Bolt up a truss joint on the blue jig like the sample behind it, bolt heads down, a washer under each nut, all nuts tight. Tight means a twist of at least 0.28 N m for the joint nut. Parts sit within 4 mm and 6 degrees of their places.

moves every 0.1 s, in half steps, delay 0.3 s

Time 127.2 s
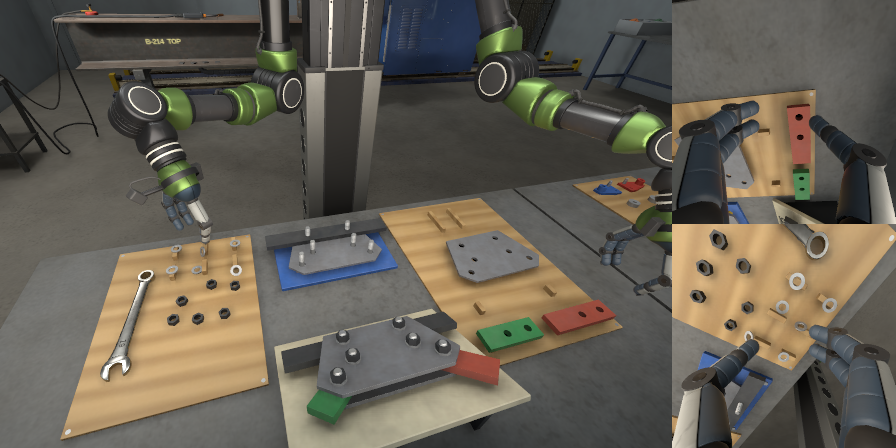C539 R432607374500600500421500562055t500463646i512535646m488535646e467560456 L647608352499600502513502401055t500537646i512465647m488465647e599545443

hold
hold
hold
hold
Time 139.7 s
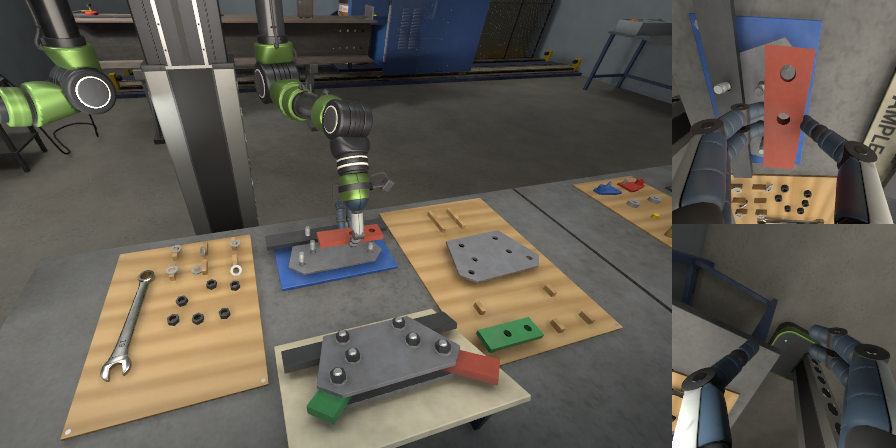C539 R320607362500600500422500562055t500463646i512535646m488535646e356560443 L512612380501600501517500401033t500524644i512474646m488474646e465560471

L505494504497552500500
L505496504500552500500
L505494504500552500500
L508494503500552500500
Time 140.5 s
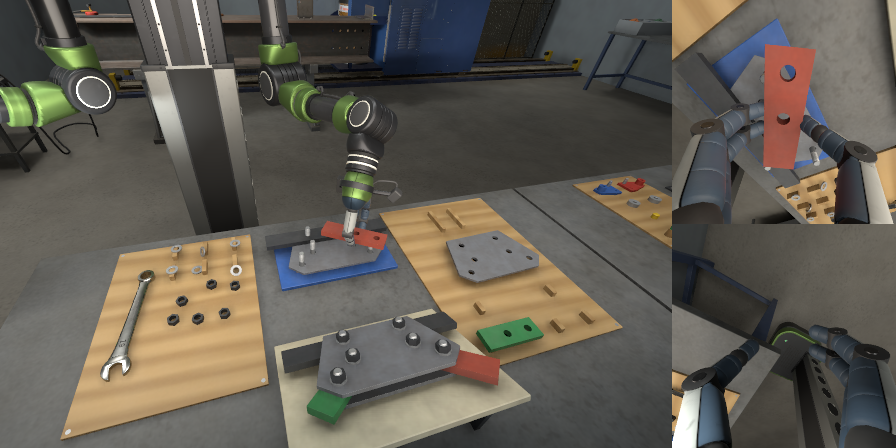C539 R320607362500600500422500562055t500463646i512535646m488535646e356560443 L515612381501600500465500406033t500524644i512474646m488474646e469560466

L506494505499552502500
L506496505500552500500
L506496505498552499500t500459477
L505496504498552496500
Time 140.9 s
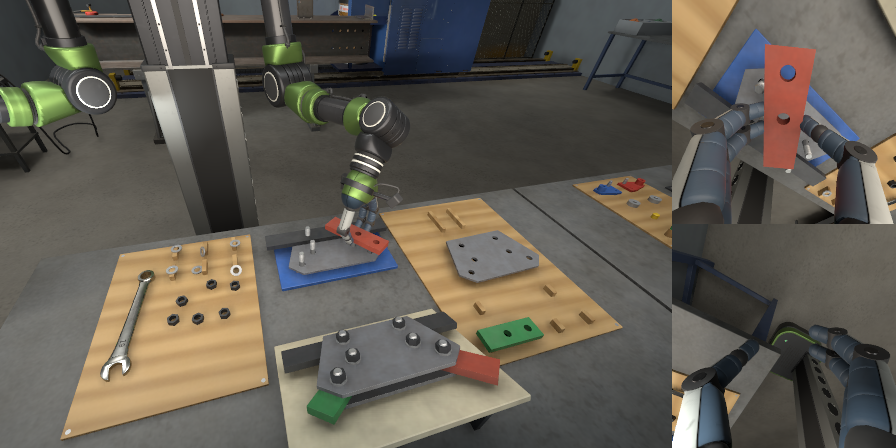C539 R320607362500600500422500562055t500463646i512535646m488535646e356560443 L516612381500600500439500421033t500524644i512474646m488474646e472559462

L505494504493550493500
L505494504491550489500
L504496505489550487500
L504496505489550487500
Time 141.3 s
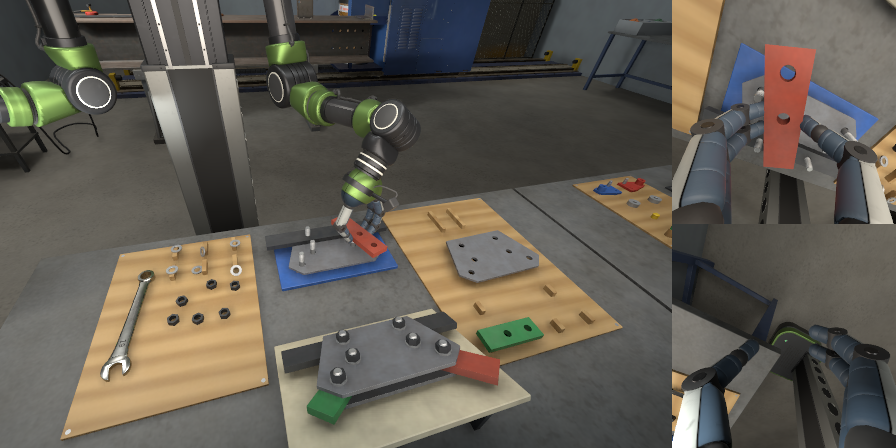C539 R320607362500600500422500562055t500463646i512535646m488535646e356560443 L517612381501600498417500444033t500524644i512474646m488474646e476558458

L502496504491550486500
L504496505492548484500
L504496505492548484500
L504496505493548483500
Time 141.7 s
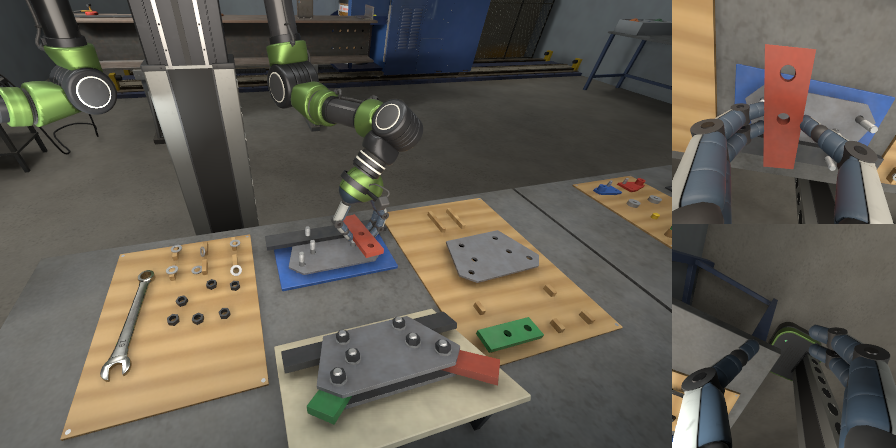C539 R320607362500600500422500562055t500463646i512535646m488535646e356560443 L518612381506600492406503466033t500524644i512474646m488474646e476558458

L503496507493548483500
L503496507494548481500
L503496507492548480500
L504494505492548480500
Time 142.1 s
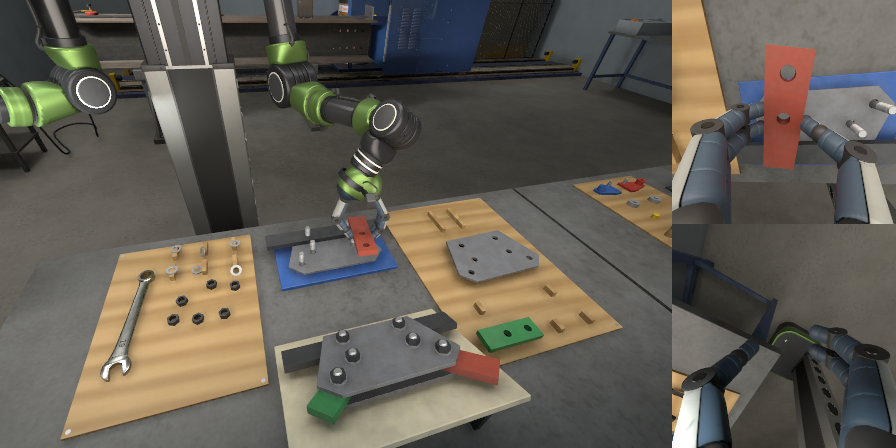C539 R320607362500600500422500562055t500463646i512535646m488535646e356560443 L519612381512598485401511491033t500524644i512474646m488475646e476558458

L504494505494548478500
L504496505496548478500
L503498507496546478500
L504496505496546478500t500459478i500540479m500540479
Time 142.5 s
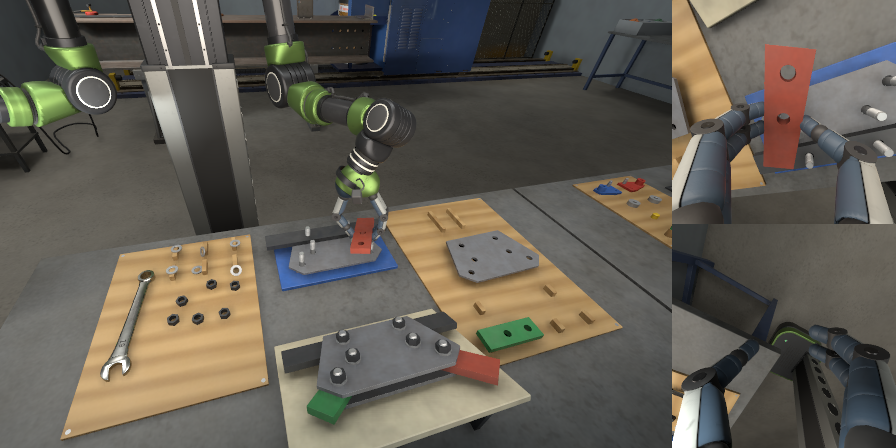C539 R320607362500600500422500562055t500463646i512535646m488535646e356560443 L520612382518595476405523520033t500524644i512475646m488475646e474558460

L504496505498546476500
L505496504499548477500
L504496505502548477500
L504494505504548478500
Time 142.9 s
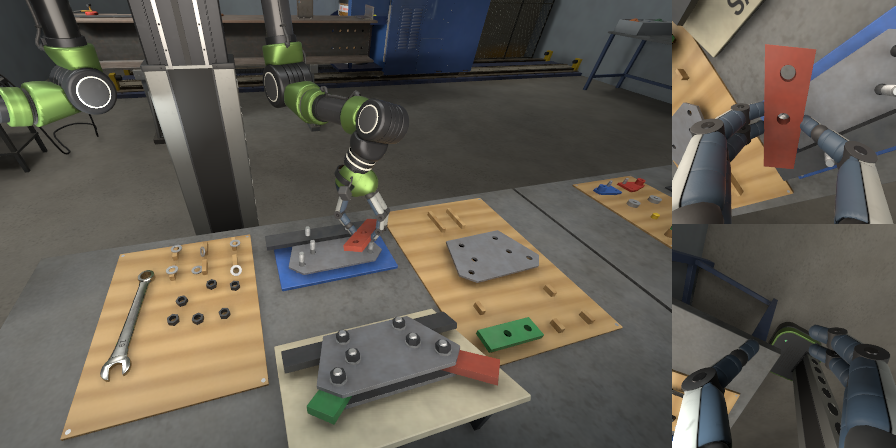C539 R320607362500600500422500562055t500463646i512535646m488535646e356560443 L521612382522593470415533540033t500524644i512475646m488475646e472559461

L504494505505546479500
L504494505508546479500
L504496505511548481500
L504496505513548482500
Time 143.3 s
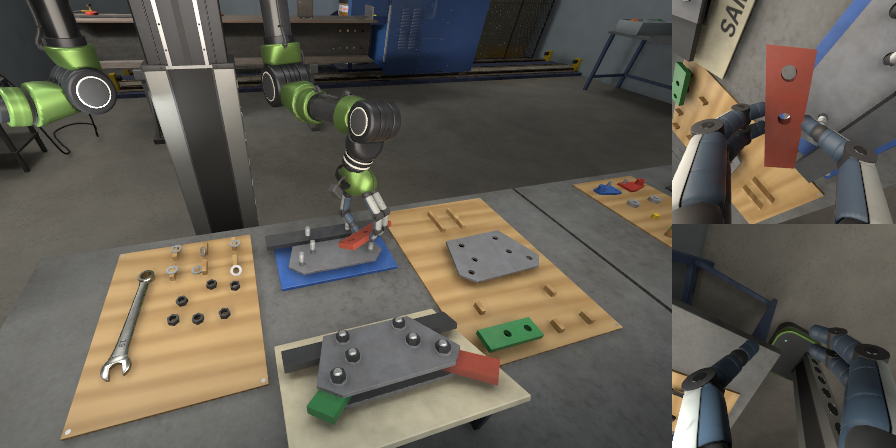C539 R320607362500600500422500562055t500463646i512535646m488535646e356560443 L522612382525590464433543560033t500525645i512475646m488475646e471559463

L505496504514548483500
L505496504516548484500
L506496502517546487500
L505494504518546488500
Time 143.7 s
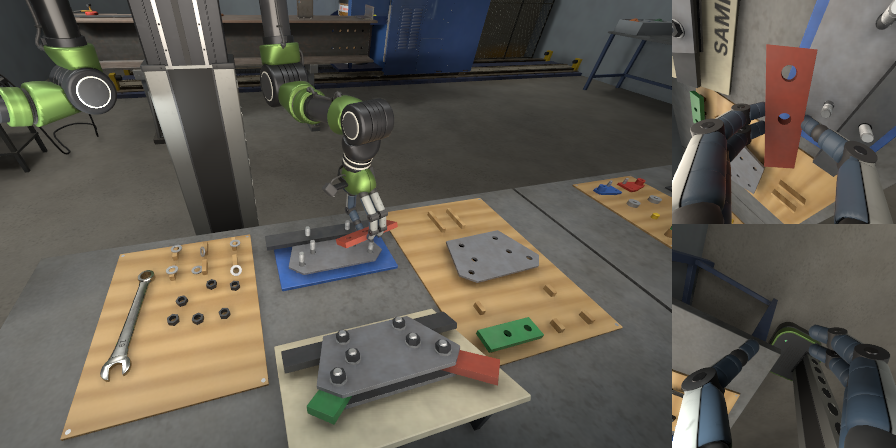C539 R320607362500600500422500562055t500463646i512535646m488535646e356560443 L522612382524589462459545579033t500525645i512475646m488476646e470559462

L506496502520546490500
L505496504521548491500
L506496502523546492500
L508498503522546494500
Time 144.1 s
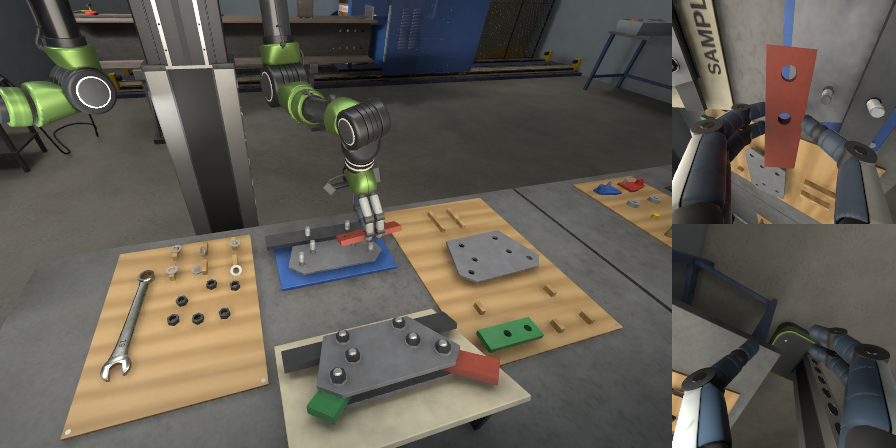C539 R320607362500600500422500562055t500463646i512535646m488535646e356560443 L523612382521591464481540590033t500525645i512475646m488476646e471559461

L506498502523546495500
L505500504522548496500
L506498502522548496500
L506500502521546498500
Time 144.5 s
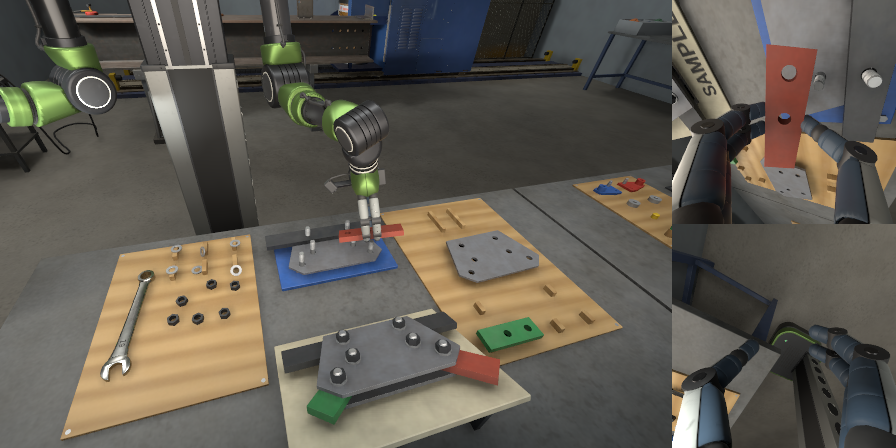C539 R320607362500600500422500562055t500463646i512535646m488535646e356560443 L524612383517594470507529595033t500525645i512475646m488476646e472558458

L506506502522544501500
L504510501526538504500
L504512501532526511500
L503510500536514516500
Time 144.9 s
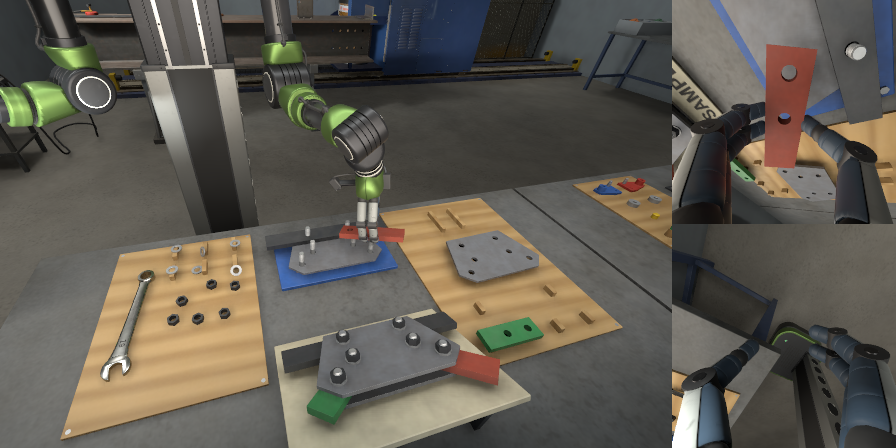C539 R320607362500600500422500562055t500463646i512535646m488535646e356560443 L525612383511597478532517593033t500525645i512475646m488476646e473558455

L503504500528506513500
hold
L499496502506500505500
hold
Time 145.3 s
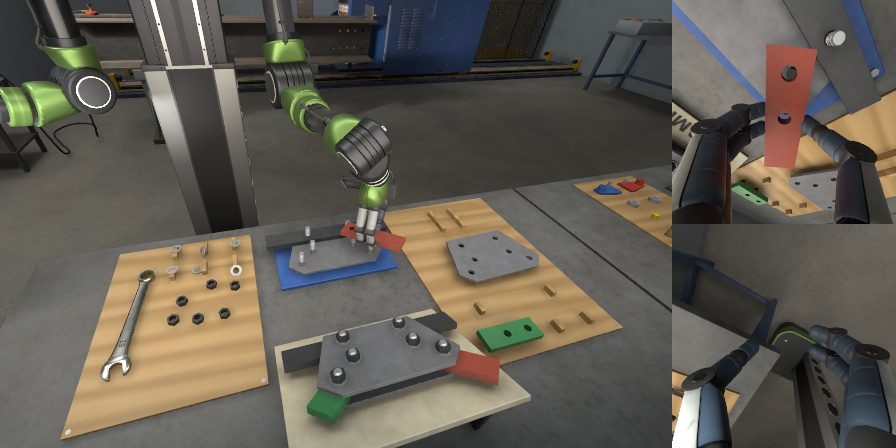C539 R320607362500600500422500562055t500463646i512535646m488535646e356560443 L526615383504600493547505588033t500525645i512475646m488475646e476556448

hold
L500496503500500500500
hold
L504502501500502497500
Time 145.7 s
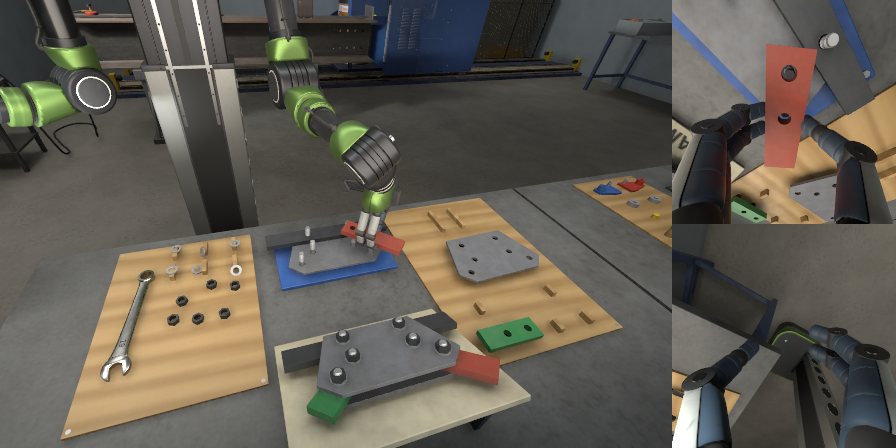C539 R320607362500600500422500562055t500463646i512535646m488535646e356560443 L526616383500600500547500588033t500525645i512475646m488475646e478554444

L507506500500504497500
L506508502
L503508502498502499500
L502508501
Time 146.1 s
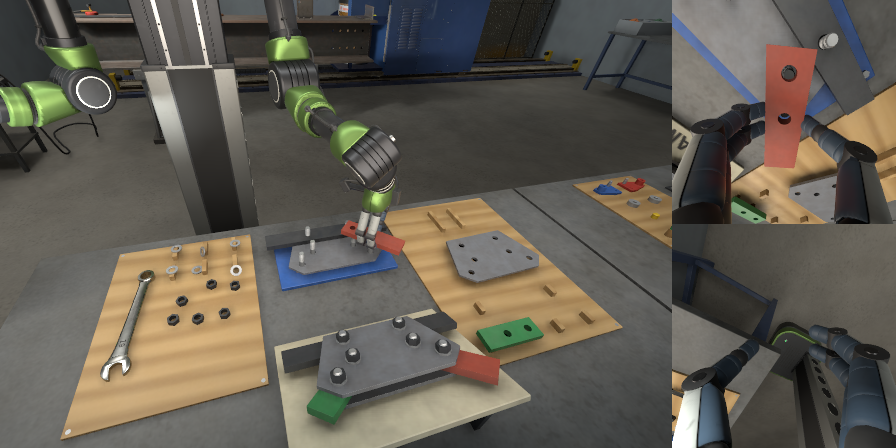C539 R320607362500600500422500562055t500463646i512535646m488535646e356560443 L526616383500600500548500588033t500525645i512475646m488475646e478554444

L500508503
L499508502
L498508503
L498506503
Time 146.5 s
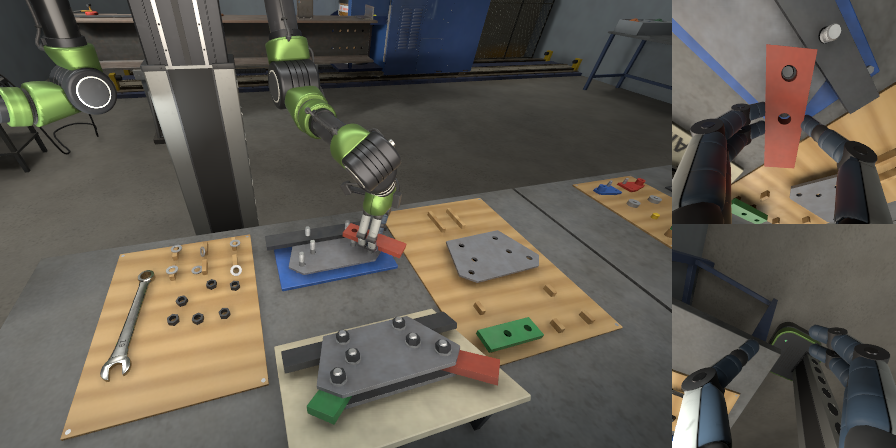C539 R320607362500600500422500562055t500463646i512535646m488535646e356560443 L527618383501600499549500587033t500525645i512475646m488475646e478554444

hold
hold
hold
hold
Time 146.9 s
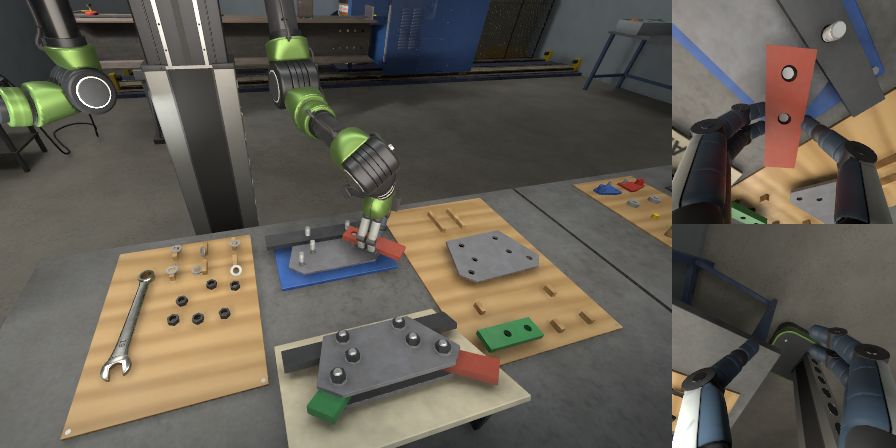C539 R320607362500600500422500562055t500463646i512535646m488535646e356560443 L527620383501600499549500587033t500525645i512475646m488475646e478554444

hold
hold
L502496501
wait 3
L500502500
L500508500
L498512499
L500512500
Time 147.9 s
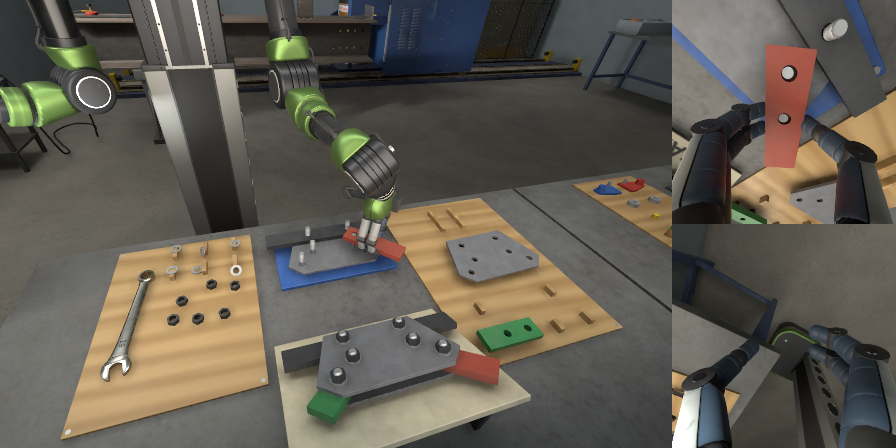C539 R320607362500600500422500562055t500463646i512535646m488535646e356560443 L527620383501600499549500587033t500525645i512475646m488475646e478554444

L500510500
L499508502
L499508502
L499510502
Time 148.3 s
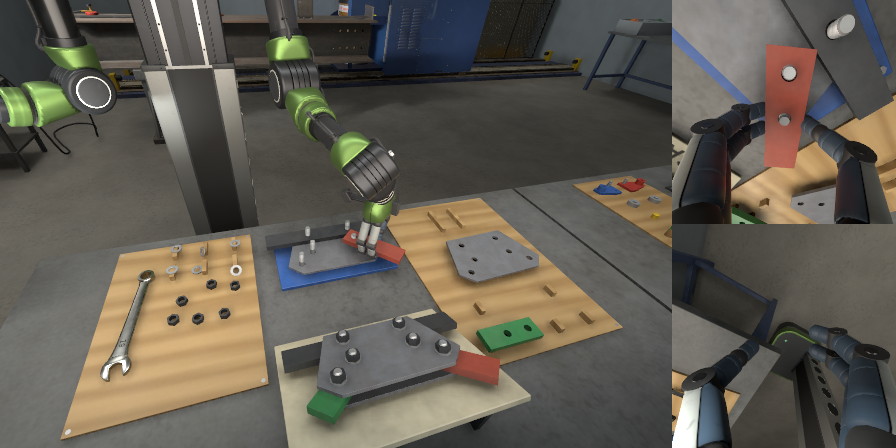C539 R320607362500600500422500562055t500463646i512535646m488535646e356560443 L527622382501600499549500587033t500525645i512475646m488475646e478553444

hold
L499502502
hold
Li500538481
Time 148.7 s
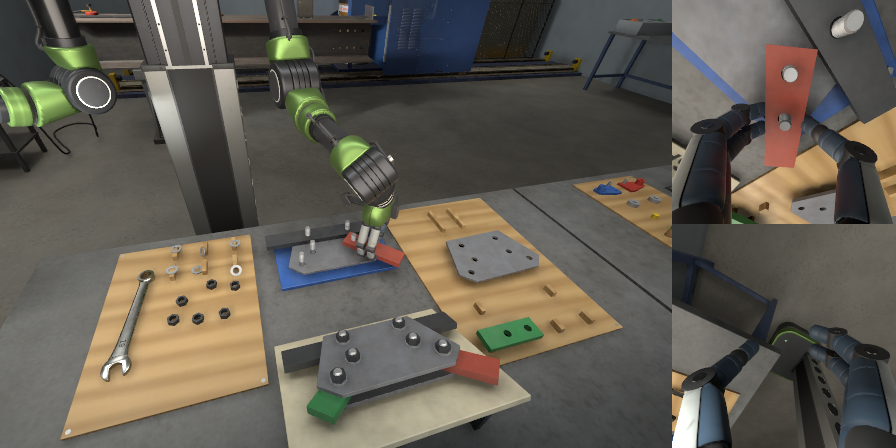C539 R320607362500600500422500562055t500463646i512535646m488535646e356560443 L527625382501600499549500587033t500525645i512475646m488475646e479553443

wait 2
L499500502t500476491i500521493m500521492
Lt500501500i500501500m500501500
Lt500501500i500499500m500499500
Lt500502500i500497500m500497500
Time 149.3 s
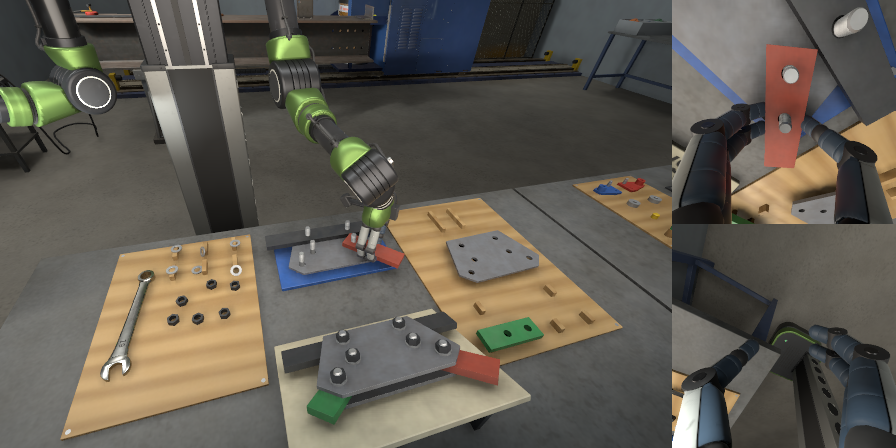C539 R320607362500600500422500562055t500463646i512535646m488535646e356560443 L527625382501600499549500587033t500525645i512475646m488475646e479553443

Lt500502500i500496500m500496500
Lt500507500i500491500m500492500
Lt500509500i500489500m500492500
Lt500509500i500489500
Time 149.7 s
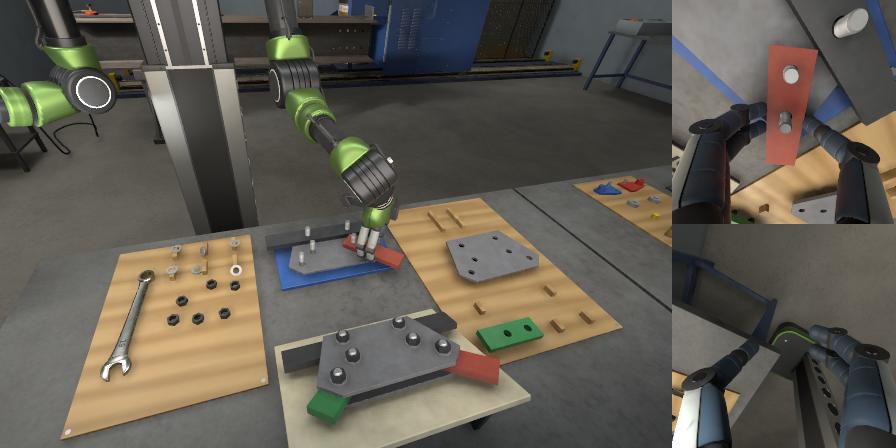C539 R320607362500600500422500562055t500463646i512535646m488535646e356560443 L527625382501600499549500587038t500529645i512474646m488474646e479553443

Lt500503500i500491501
hold
L500480503t500499500
L503444502498500499500
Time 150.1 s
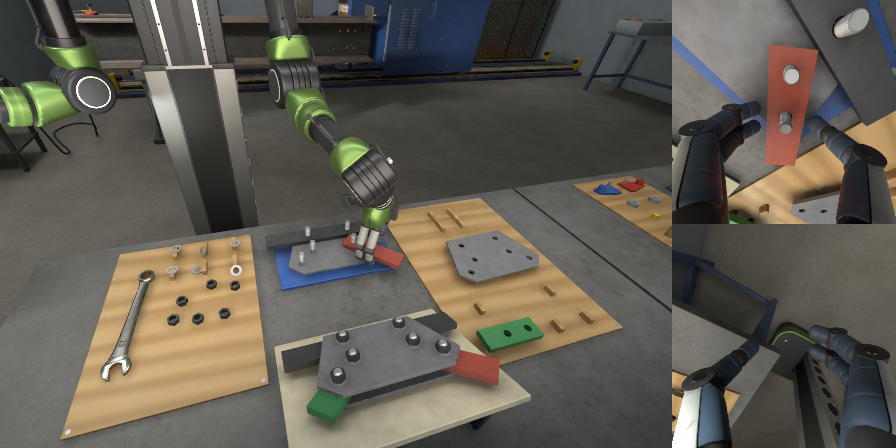C539 R320607362500600500422500562055t500463646i512535646m488535646e356560443 L527625382501600499549500587055t500537645i512465646m488466646e479553443

L494414498498510499500i500501500
L476402495500528500500i500504500
L452418488502552501500
L432446481502572501500i500503500
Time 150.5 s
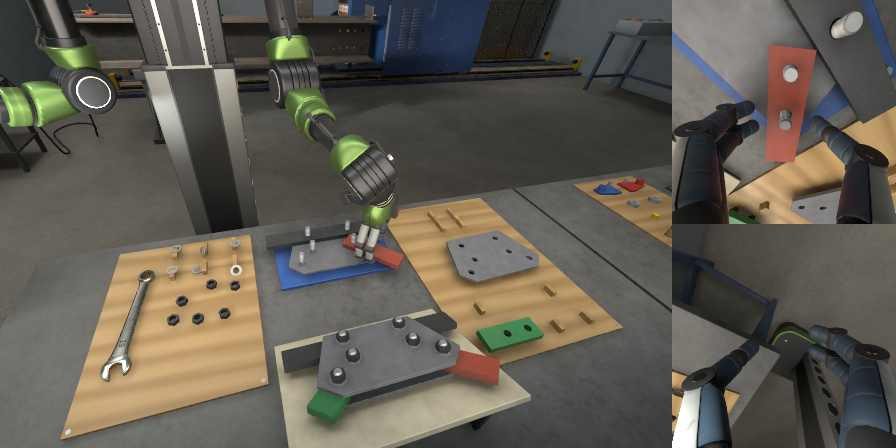C539 R320607362500600500422500562055t500463646i512535646m488535646e356560443 L527621382501600499549500587058t500538645i512460647m488465646e478554444

L419472476502588501500
L413488477502596501500
L411494476500600500500
L413498477500600500500
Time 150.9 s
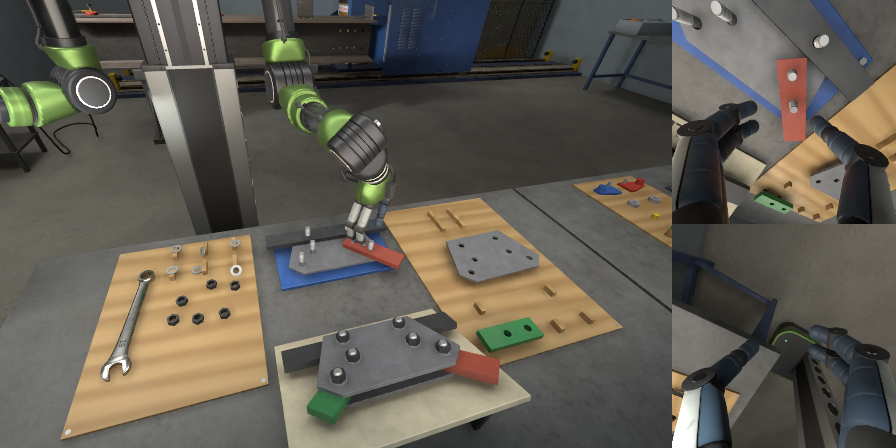C539 R320607362500600500422500562055t500463646i512535646m488535646e356560443 L521609380501600499567501574057t500538645i512463647m488465646e474555447

L413500477500600500500
L413500474500600500500
L413498474498600499500
L411498473497600500500
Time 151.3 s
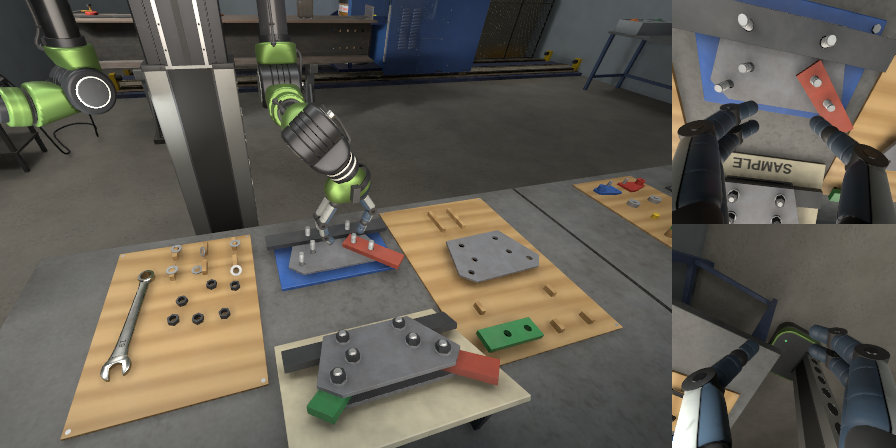C539 R320607362500600500422500562055t500463646i512535646m488535646e356560443 L507608376500600500596500530056t500538645i512464647m488465646e468558455

L411498473499600502500
L411500473499600502500
L413502474500600500500
L414504475499600502500
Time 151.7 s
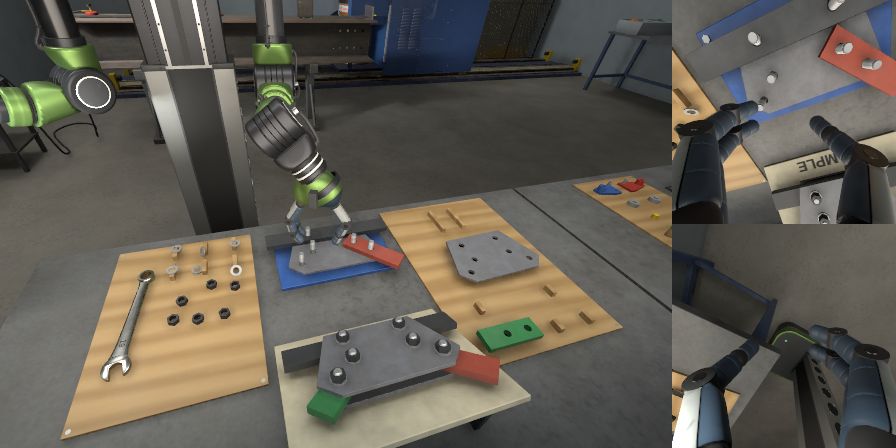C539 R320607362500600500422500562055t500463646i512535646m488535646e356560443 L493608372500600500597500475056t500538645i512464647m488465646e464559462

L413502477499600502500
L413500477499600502500
L426498479497584500500
L453498486497554500500
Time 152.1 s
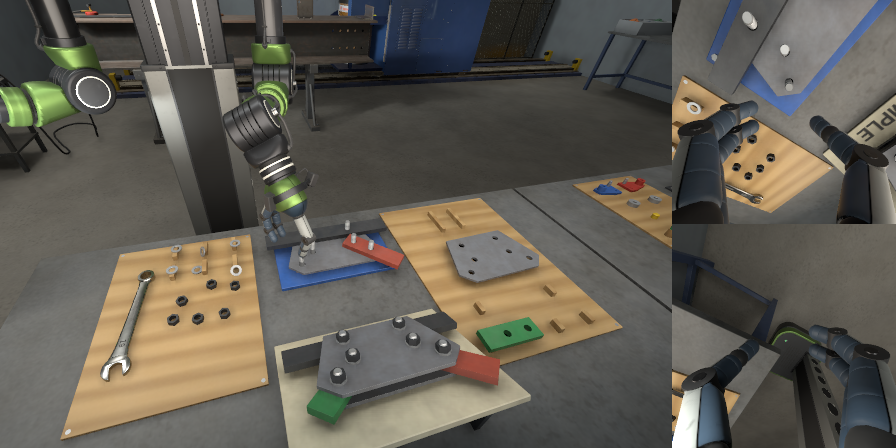C539 R320607362500600500422500562055t500463646i512535646m488535646e356560443 L479608367500600501569501428056t500538645i512464647m488465646e463560466

hold
hold
hold
hold
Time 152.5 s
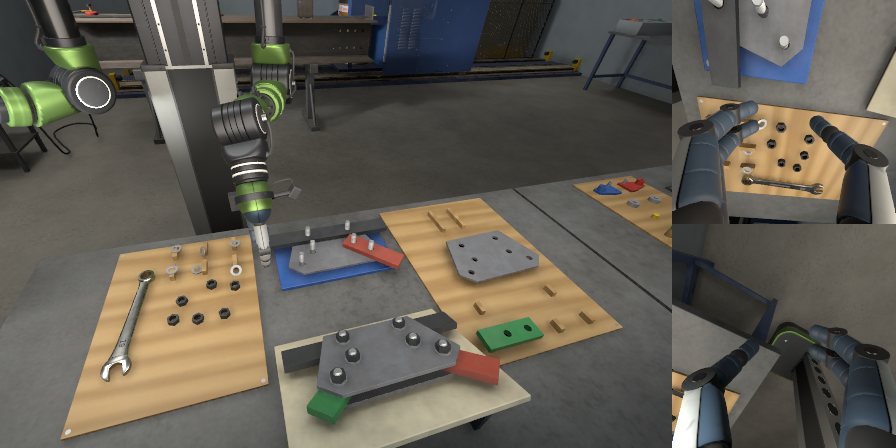C539 R320607362500600500422500562055t500463646i512535646m488535646e356560443 L467608364501600501529500404056t500538645i512464647m488465646e462560467

hold
hold
B500501500
B501505500
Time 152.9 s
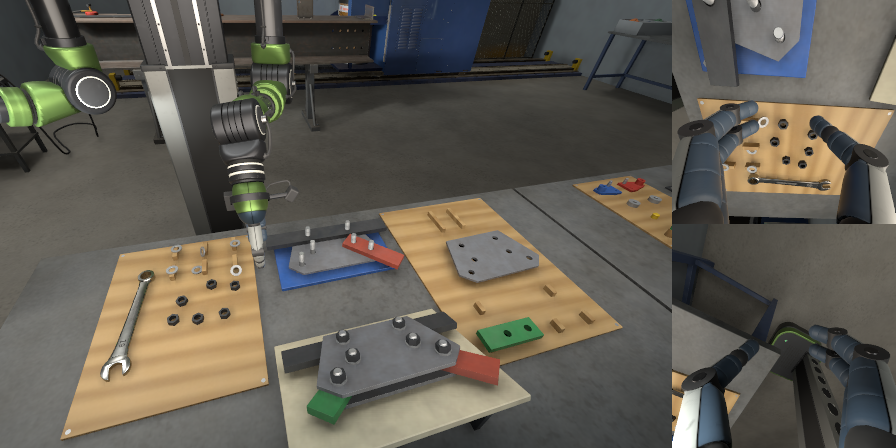C539 R320607362500600500422500562055t500463646i512535646m488535646e356560443 L467608364500600500525500403056t500538645i512464647m488465646e462560467

B502513500
B503523501
B504532501
B506540501
B507548501
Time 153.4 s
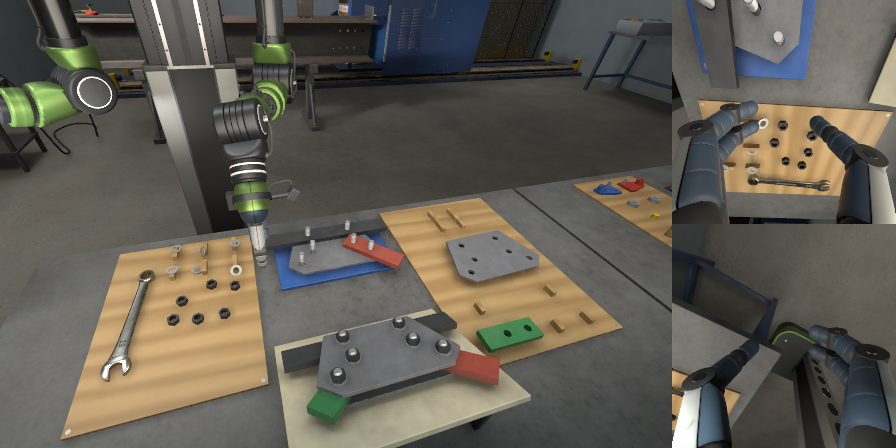C539 R323607362500600500422500562055t500463646i512535646m488535646e361560444 L469608364501600500525500403056t500538645i512464647m488465646e468560468

B507554501
B508559501
B509563501
B509567501
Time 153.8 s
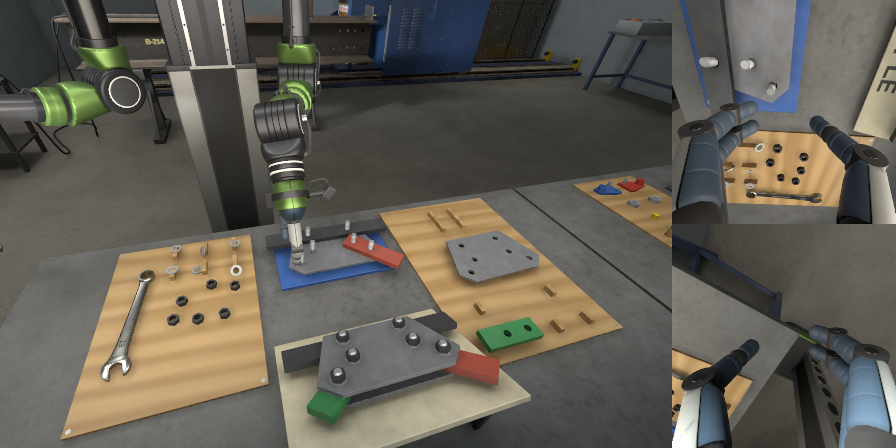C539 R343607365500600500422500562055t500463646i512535646m488535646e382560447 L489608367500600500525500403056t500538645i512464647m488465646e488560471

B509568501
B509568501
B509567501
B509564501
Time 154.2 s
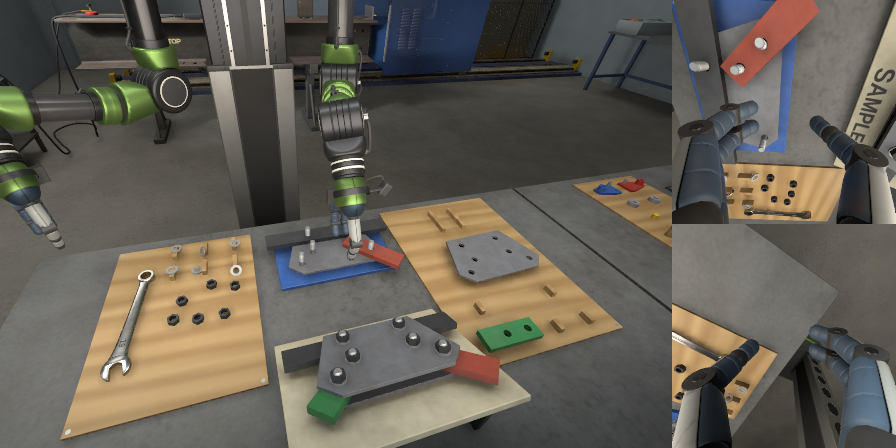C539 R367607368500600500421500562055t500463646i512535646m488535646e403560450 L514608371500600500526500403056t500538645i512464647m488465646e509560474

B509560502
B508555502
B506549501
B505541500
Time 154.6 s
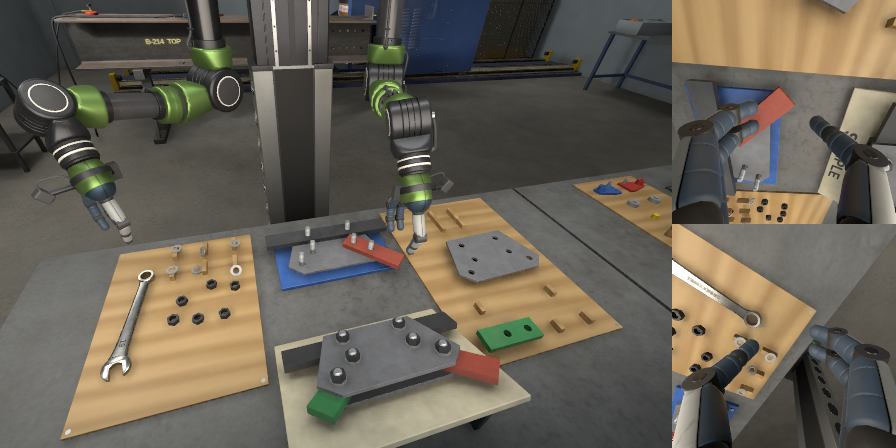C539 R398607373500600500421500562055t500463646i512535646m488535646e432560455 L544609376500600500526500403056t500538645i512464647m488465646e538560479

B505533500
B504525501
B502516501
hold
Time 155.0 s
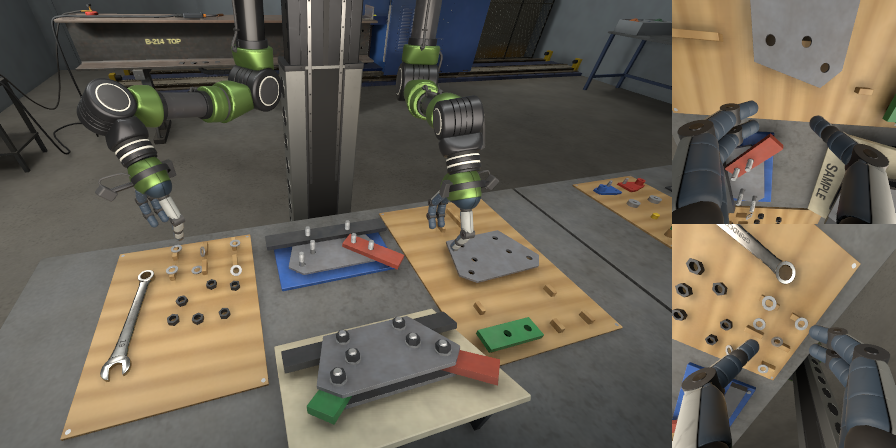C539 R420606376499600500421500561055t500463646i512535646m488535646e454560458 L566609380500600500526500404056t500538645i512464647m488465646e560560483

hold
hold
hold
hold
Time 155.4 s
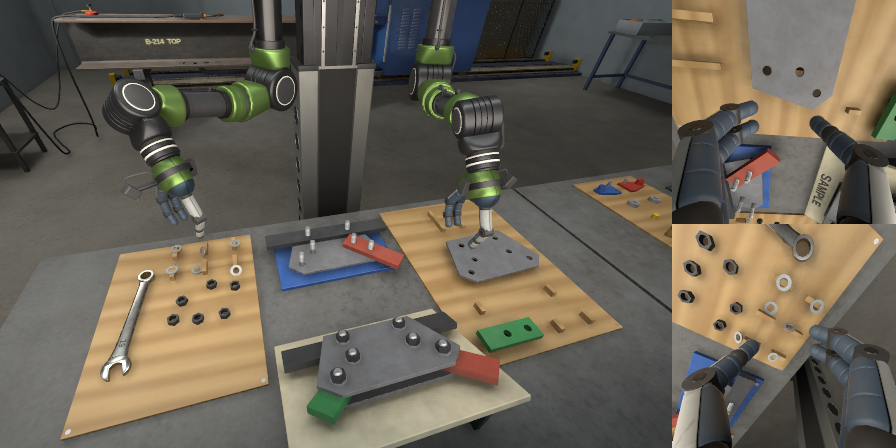C539 R428606377499600500421500561055t500463646i512535646m488535646e461560459 L574609381500600500526500404056t500538645i512464647m488465646e567560484

hold
L516500464
L524500426
L529498395
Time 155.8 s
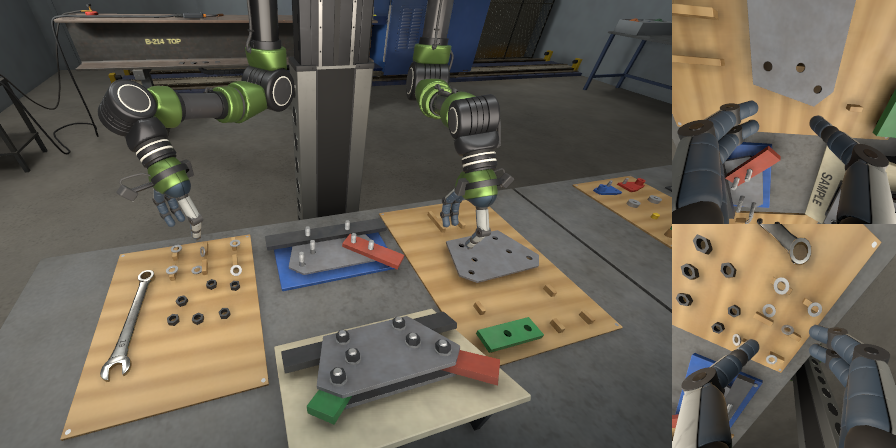C539 R426607377500600500421500561055t500463646i512535646m488535646e461560459 L572608381500600500526500404056t500538645i512464647m488465646e567560484

L531498382
L533498379
L536498378
L538496379
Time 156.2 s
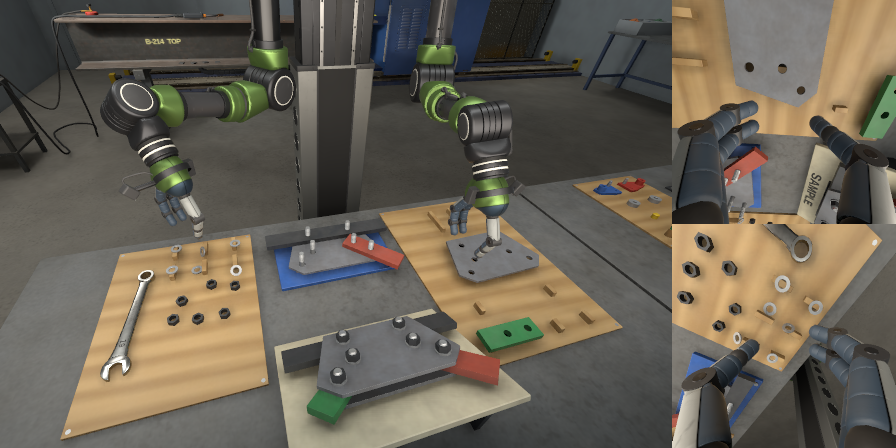C539 R427607377500600500421500561055t500463646i512535646m488535646e461560459 L576609372500600500526500404056t500538645i512464647m488465646e568559475

L538494382
L537500384497502500500
L533510388
L525532414
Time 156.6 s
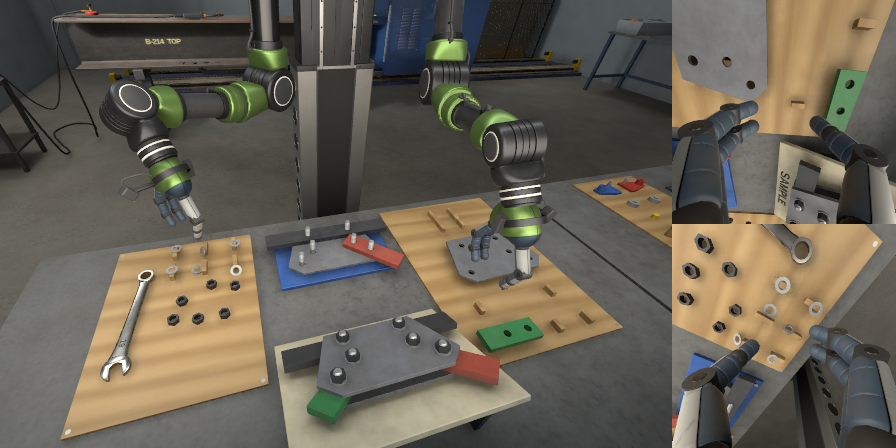C539 R427607377500600500421500561055t500463646i512535646m488535646e461560459 L581609352500600501526501404056t500538645i512464647m488465646e570553455

L516548443
L507542473
L504526491
hold
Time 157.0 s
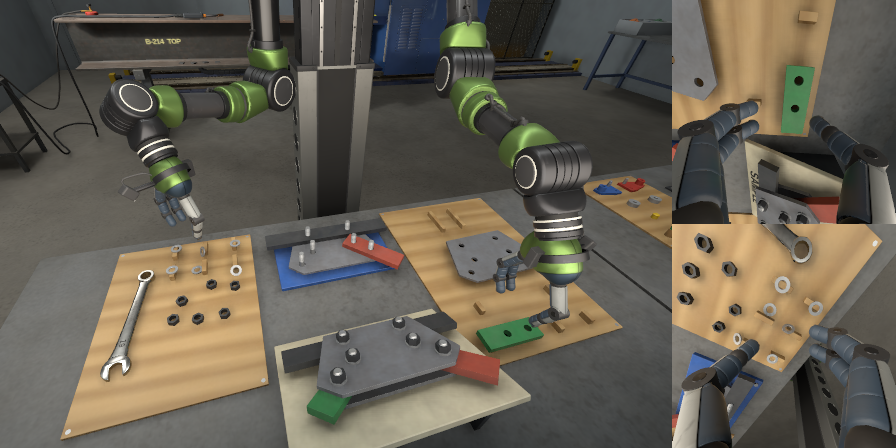C539 R427607377500600500421500561055t500463646i512535646m488535646e461560459 L586611334500600501526501403056t500538645i512464647m488465646e573542436

hold
hold
hold
L495516504500498500500
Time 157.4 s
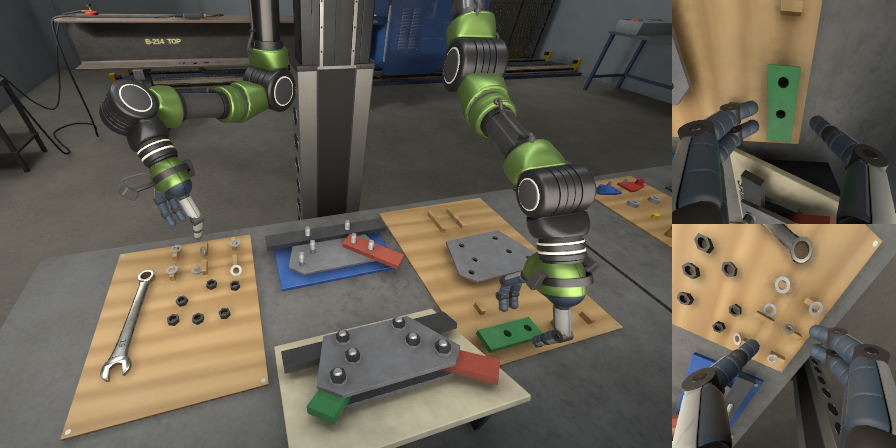C539 R427607377500600500421500561055t500463646i512535646m488535646e461560459 L587616330500600500526500403056t500538645i512464647m488465646e574537430

L490534507
L489544509
L493544507
L496538505
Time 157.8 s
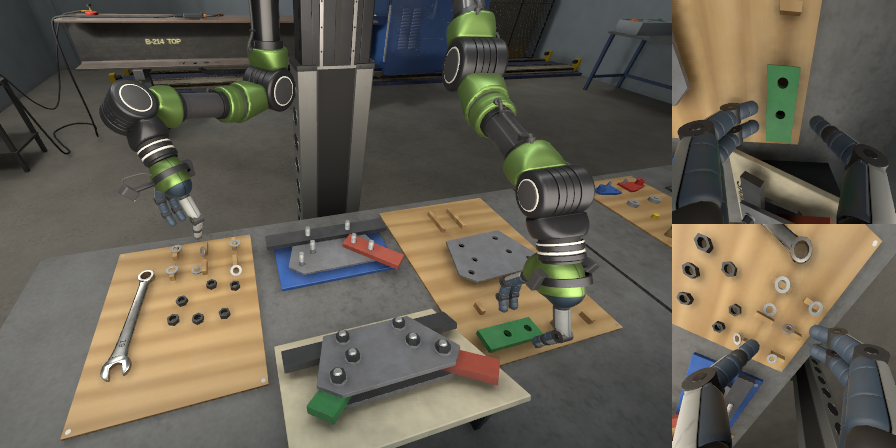C539 R427607377500600500421500561055t500463646i512535646m488535646e461560459 L587618330500600500526500403056t500538645i512464647m488465646e574537430

L500530503
L500520503
hold
hold
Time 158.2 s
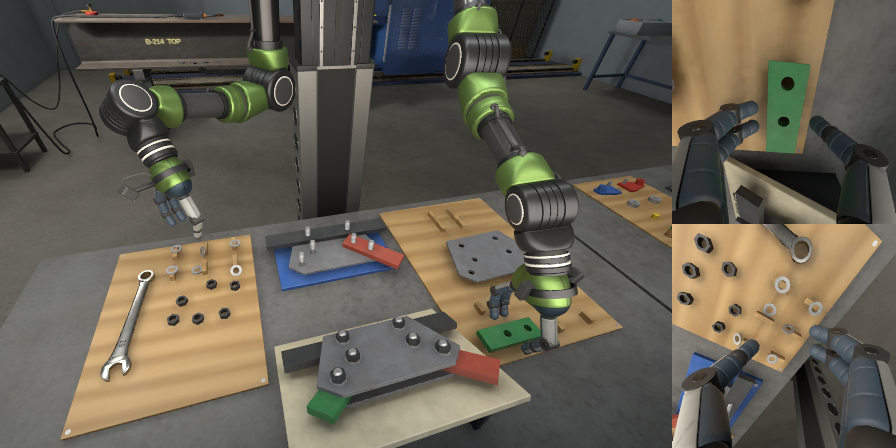C539 R427607377500600500421500561055t500463646i512535646m488535646e461560459 L586625331500600500526500404056t500538645i512464647m488465646e573533426

hold
hold
hold
Lt500495501i500505500m500504501
